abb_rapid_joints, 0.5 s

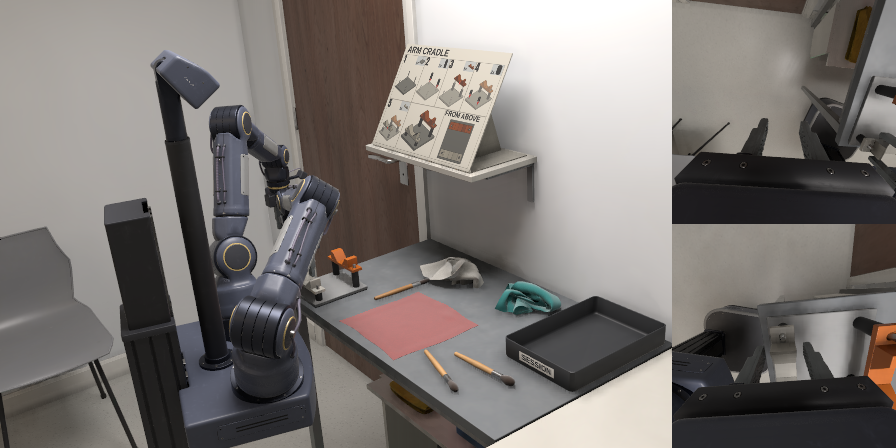R joints -54 76 32 61 -40 73 -15, 257 321 55, 0 0 -100, 97 25 0, 53. L joints 7 11 -53 98 -2 59 -43, 266 549 121, 0 -1 -100, 26 -96 1, 43. Torso joints 429. Base. Camera -104 -1548 913, 23 91 -35, 95 -28 -11
T_ROB_R: MoveAbsJ [-54.3,75.8,31.6,60.8,-39.9,73.0,-15.0], vmax, fine, tool0;
T_ROB_R: g_MoveTo 52.5;
T_ROB_L: MoveAbsJ [7.4,11.0,-53.0,97.7,-1.7,58.6,-42.7], vmax, fine, tool0;
T_ROB_L: g_MoveTo 43.4;
Set_torso [429.4];
Set_base [0.0,0.0,0.0];

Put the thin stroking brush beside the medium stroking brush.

T_ROB_R: MoveAbsJ [-54.6,72.9,32.4,59.5,-38.5,76.8,-16.0], vmax, fine, tool0;
